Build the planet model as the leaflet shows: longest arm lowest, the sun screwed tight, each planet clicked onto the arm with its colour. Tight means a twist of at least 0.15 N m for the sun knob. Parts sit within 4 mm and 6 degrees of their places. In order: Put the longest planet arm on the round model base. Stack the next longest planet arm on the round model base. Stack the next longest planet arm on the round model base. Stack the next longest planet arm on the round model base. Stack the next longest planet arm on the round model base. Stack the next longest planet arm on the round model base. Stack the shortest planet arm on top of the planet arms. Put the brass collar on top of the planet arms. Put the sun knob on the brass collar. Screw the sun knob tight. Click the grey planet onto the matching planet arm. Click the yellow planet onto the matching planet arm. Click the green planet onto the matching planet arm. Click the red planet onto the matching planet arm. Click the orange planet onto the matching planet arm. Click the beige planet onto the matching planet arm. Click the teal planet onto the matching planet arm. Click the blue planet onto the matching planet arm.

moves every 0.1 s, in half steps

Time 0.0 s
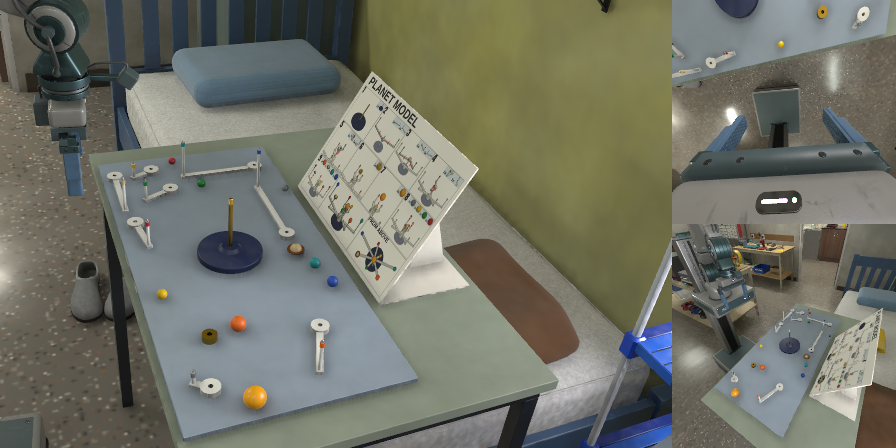C534 R423650496500600500529500404110e351540494

hold
B505500501
B519500505
B535500509
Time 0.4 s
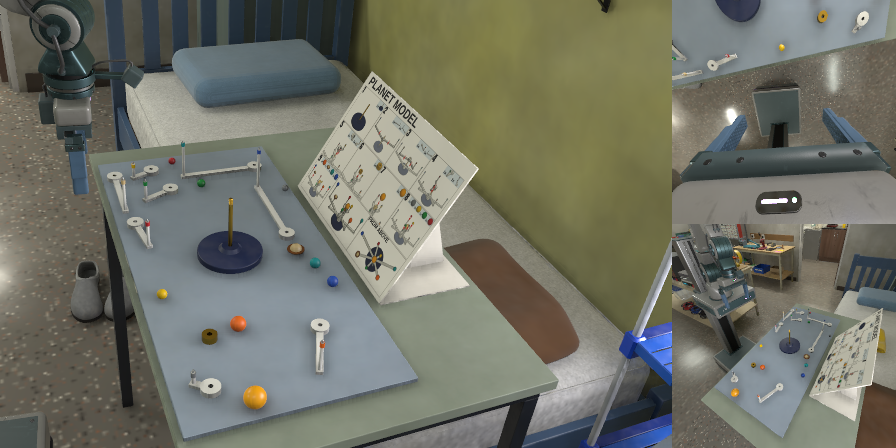C534 R426649498501600500529500404110e353540495

B546501512
B547501512
B539500510
B523500504
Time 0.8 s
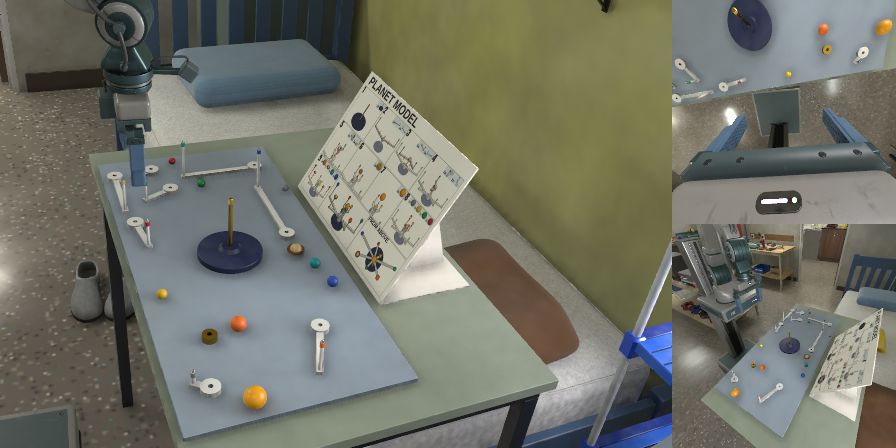C534 R444650507500600500532500405110e370540501

hold
hold
hold
hold
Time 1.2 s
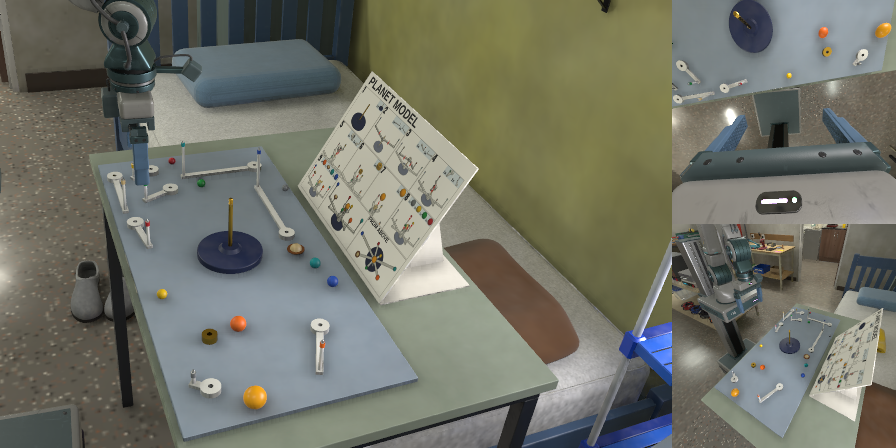C534 R444650507500600500532500405110e372540502

hold
hold
R505506506500494500460
R514514515500488500460
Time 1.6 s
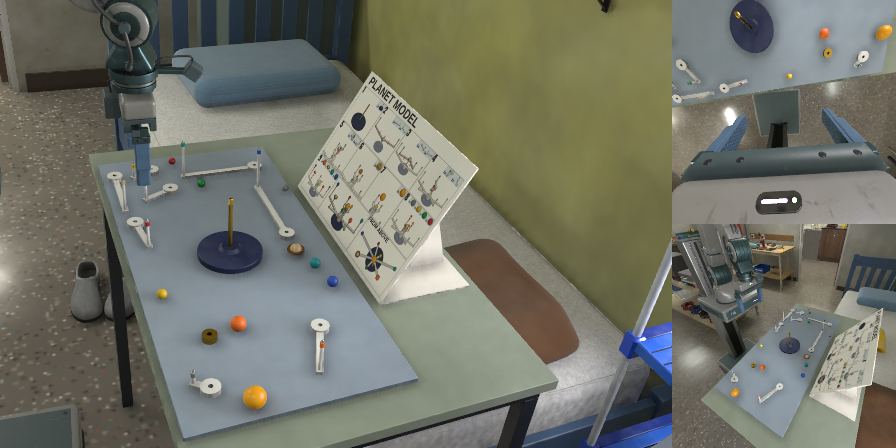C534 R444651508500600500535500406092e373540502

R526526531500478500460
R539536545500466500460
R553550560500454500462
R566562572500444500500
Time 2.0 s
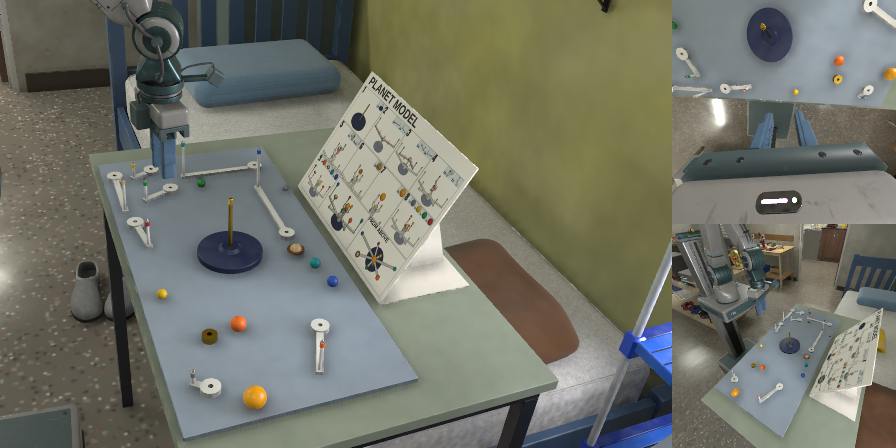C534 R453659518500600500558500418030e384543505

R570568580500438500500
R571570582500436500500
R572570585501436498500
R575570583501434498500
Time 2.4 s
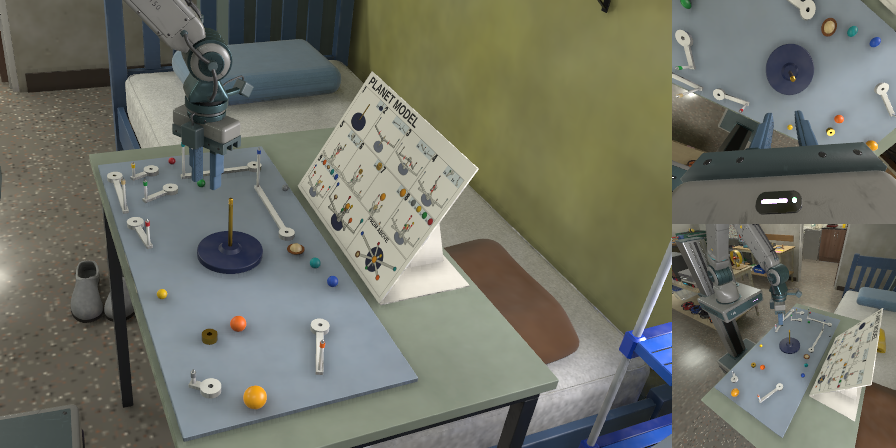C534 R468673535500600500588500452030e405553511

R573570583501434498500
R573572583500436500500
R572572585500436500500
R573570583502436499500
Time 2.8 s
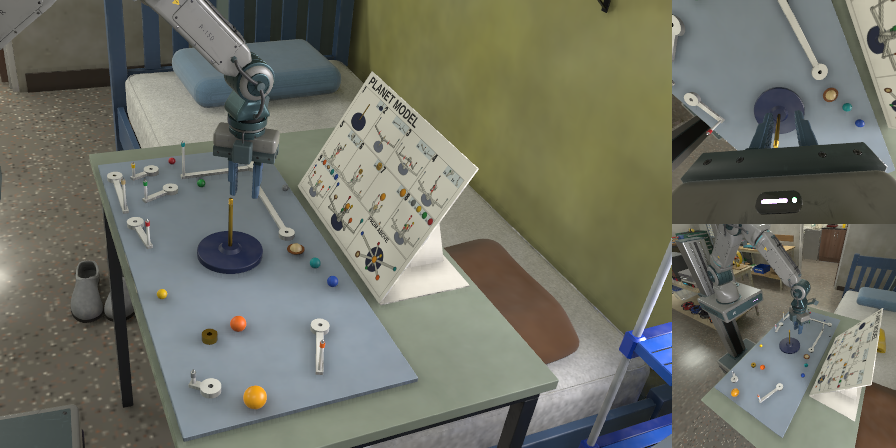C534 R483688552499600499600501496030e423569518

R572568580502436499500
R569564575501440498500
R556558565501450498500
R542550548501462498500
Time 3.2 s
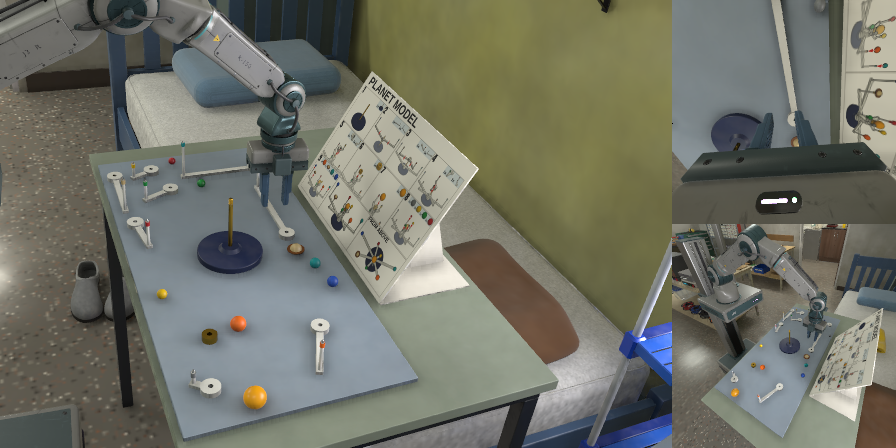C534 R495701566499600500594501534030e436589524

R523538526501478498500
R511528512
R503514503
R502504499
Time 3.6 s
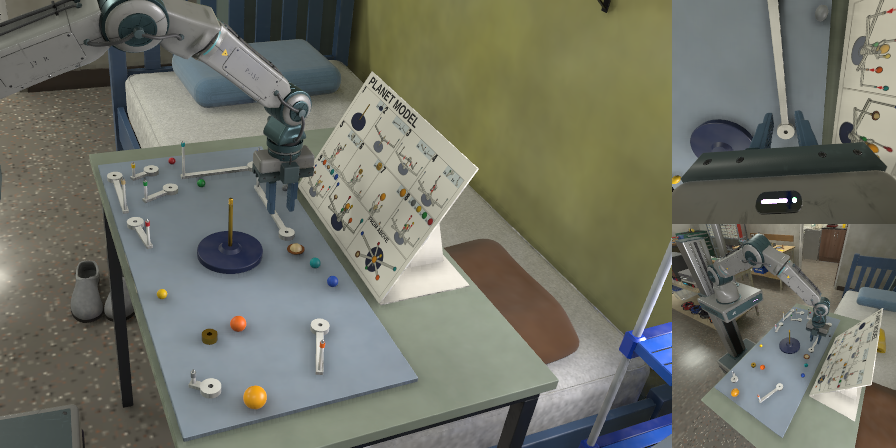C534 R497706568500600500592500540030e439596527

R502500499
hold
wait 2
R498506499
R498516499
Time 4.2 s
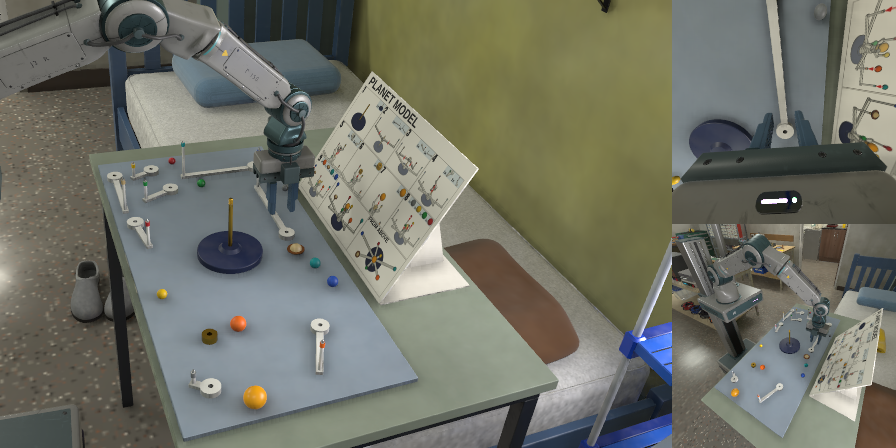C534 R498706568500600500592500540030e439597527

R499528498
R501534498
R501530498
R500520500
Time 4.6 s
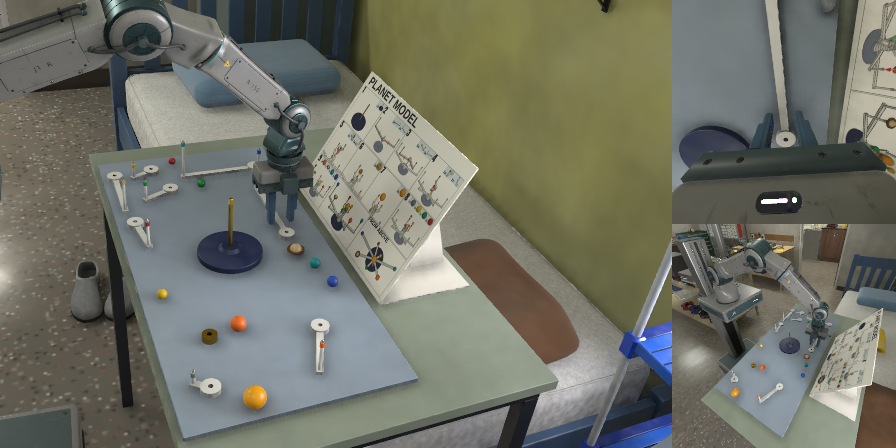C534 R498712568500600500592500540030e440600527

R498510499
hold
R500500500
R500500500500500500470
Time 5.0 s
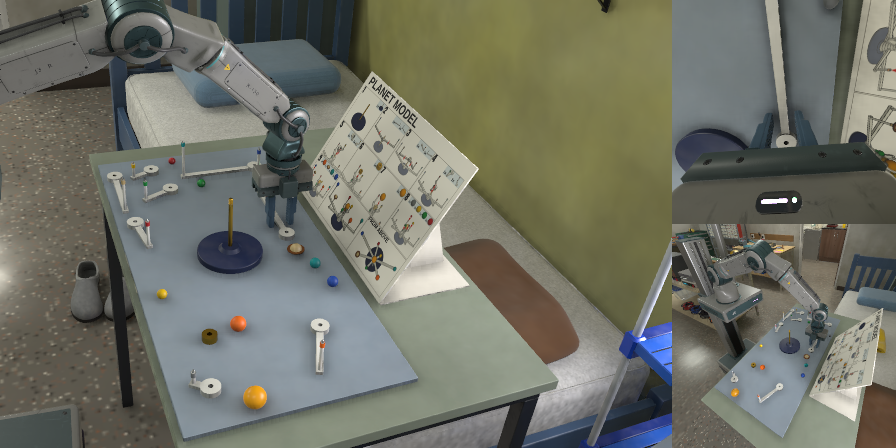C534 R497714568500600500592500540030e440601528

hold
hold
hold
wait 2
R500490500
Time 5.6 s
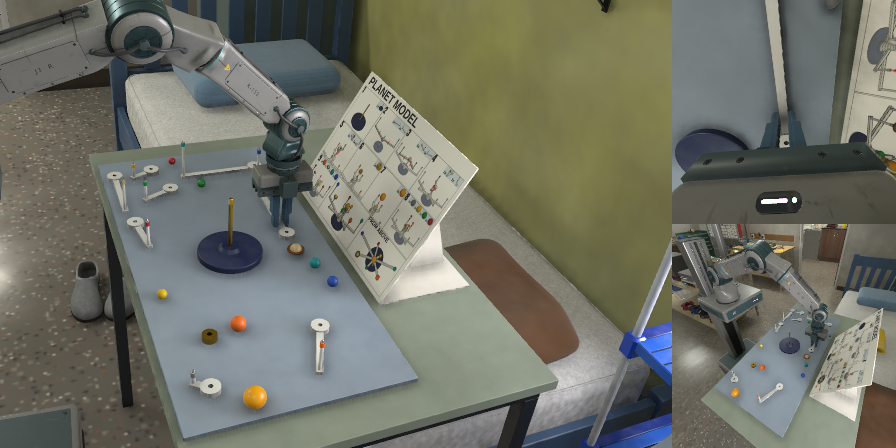C534 R497714568500600500592500540011e440601528

R498476499
R492456493500502500500
R483440487500504500500
R468422476500508500500
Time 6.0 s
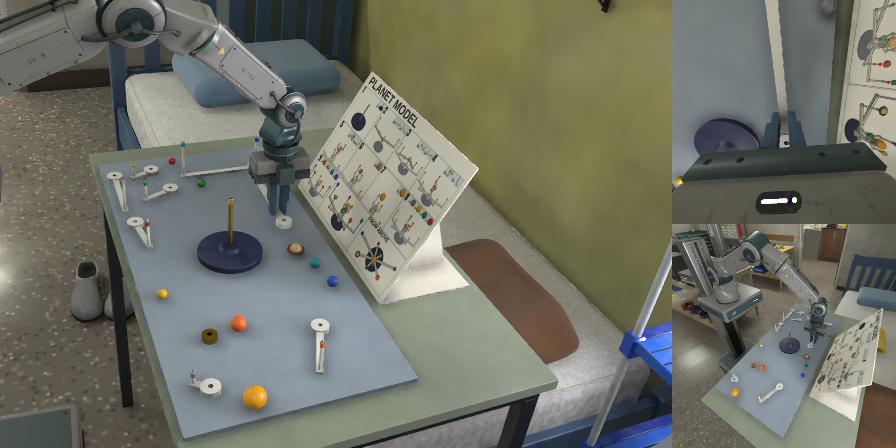C534 R495704566501600500592499538011e438594526

R450412464500512500500
R442406457499514502500
R441408455499514502500
R449418461499512502500
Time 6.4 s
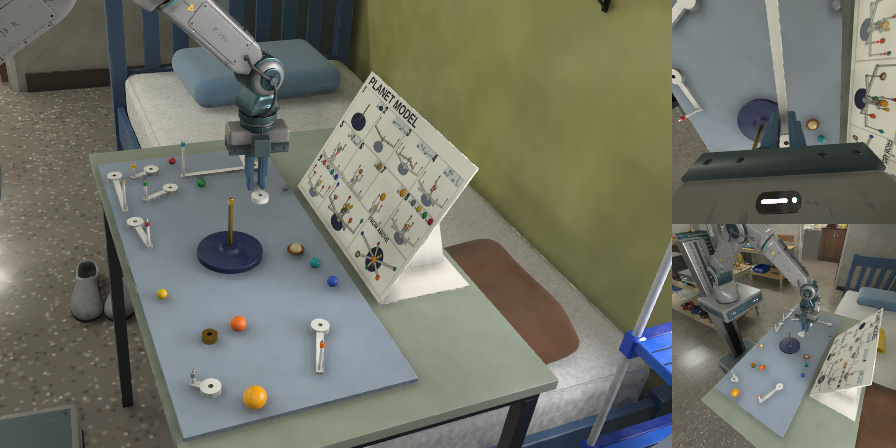C534 R484685558501600500596499529011e428575519

R455432468499510502500
R468454476499508502500
R478476483499506502500
R488496490500504500500
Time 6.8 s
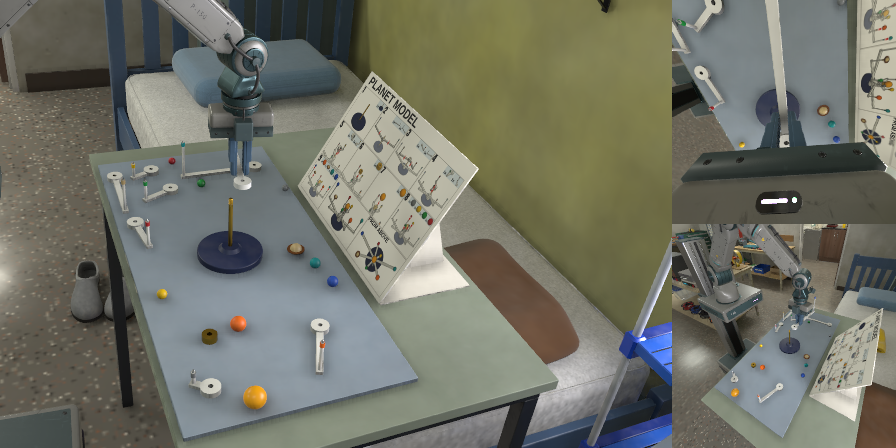C534 R478677553500600500597500524011e420565515

R493510496
R499510498
R500506500
hold
